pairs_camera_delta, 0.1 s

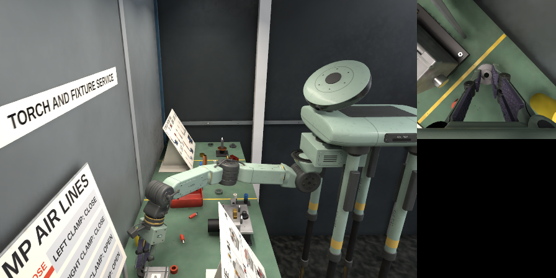R -209 408 898, -22 97 12, -71 -24 66, 21. Base. Camera 730, -1 -94 -35

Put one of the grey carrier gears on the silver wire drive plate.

position x=+0 y=-12 z=-5 rotation rx=-0.1 ry=+0.0 rz=-0.1 grip=-10 | base forward=+0 left=+0 turn_left=+0.0
